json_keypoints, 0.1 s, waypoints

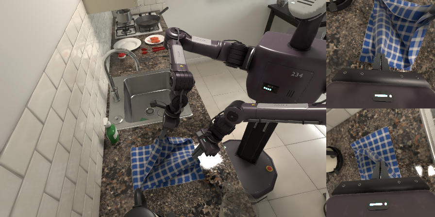R 524 -362 1046, 39 -21 -90, -81 -53 -24, 3. L 506 -200 990, 42 -35 -84, -62 -79 2, 2. Camera 884 -23 1733, -53 -45 -72, -58 81 -9
{"right": {"points": [476.7, -336.8, 1153.7, 533.2, -355.6, 1049.0, 514.9, -367.6, 1043.6]}, "left": {"points": [455.8, -157.6, 1090.1, 498.9, -208.4, 989.8, 512.5, -191.1, 989.2]}}

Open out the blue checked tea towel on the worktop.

{"right": {"points": [485.2, -339.0, 1171.2, 544.6, -355.3, 1067.4, 523.5, -367.0, 1060.2]}, "left": {"points": [459.5, -150.6, 1116.2, 500.6, -198.5, 1013.6, 512.2, -181.2, 1012.3]}}
